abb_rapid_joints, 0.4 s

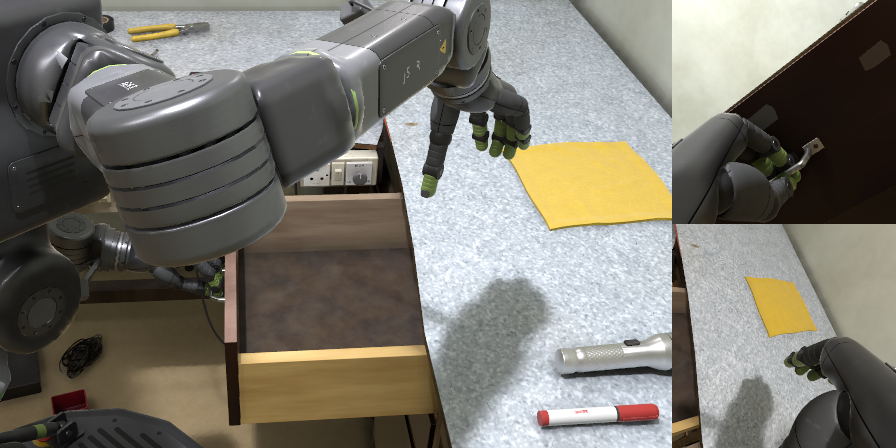R joints 61 127 -50 128 107 -50 10, 296 -458 1021, 0 0 -100, 100 0 0, 96, tips 15 -12 123, 21 106 124, 4 106 125, -13 107 122, -28 104 102. L joints 5 26 -71 104 -76 -24 91, 259 -92 651, 42 -49 -76, -54 55 -64, 0, tips 16 -49 121, 23 -54 125, 5 -47 122, -10 -43 56, -22 -42 51. Torso joints 236. Camera -378 -810 1487, 64 49 -60, 63 -78 4
T_ROB_R: MoveAbsJ [61.1,127.1,-49.7,128.5,106.6,-50.0,10.2], vmax, fine, tool0;
T_ROB_R: g_MoveTo 96.0;
T_ROB_R: Set_thumb [14.9,-12.0,123.1];
T_ROB_R: Set_index [21.1,105.6,124.2];
T_ROB_R: Set_middle [3.9,106.3,125.3];
T_ROB_R: Set_ring [-12.6,106.7,121.6];
T_ROB_R: Set_little [-28.2,104.4,102.2];
T_ROB_L: MoveAbsJ [4.6,26.1,-71.4,104.0,-75.8,-23.6,90.6], vmax, fine, tool0;
T_ROB_L: g_MoveTo 0.0;
T_ROB_L: Set_thumb [16.0,-49.2,121.2];
T_ROB_L: Set_index [23.0,-54.3,124.8];
T_ROB_L: Set_middle [5.4,-47.3,122.3];
T_ROB_L: Set_ring [-10.4,-43.0,55.8];
T_ROB_L: Set_little [-21.9,-41.9,50.9];
Set_torso [236.2];

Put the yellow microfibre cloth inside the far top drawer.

T_ROB_R: MoveAbsJ [56.7,123.3,-46.2,127.1,102.4,-49.6,16.1], vmax, fine, tool0;
T_ROB_R: g_MoveTo 80.7;
T_ROB_R: Set_thumb [15.0,-0.4,124.3];
T_ROB_R: Set_index [21.1,92.8,125.5];
T_ROB_R: Set_middle [3.9,94.0,125.3];
T_ROB_R: Set_ring [-12.5,94.4,121.7];
T_ROB_R: Set_little [-28.1,96.2,106.6];
T_ROB_L: MoveAbsJ [4.4,26.4,-71.5,104.5,-75.8,-23.7,90.4], vmax, fine, tool0;
T_ROB_L: Set_thumb [21.7,-82.4,98.5];
T_ROB_L: Set_index [18.8,-33.9,114.3];
T_ROB_L: Set_middle [4.4,-34.3,113.3];
T_ROB_L: Set_ring [-10.6,-42.7,55.8];
T_ROB_L: Set_little [-21.4,-41.7,51.2];
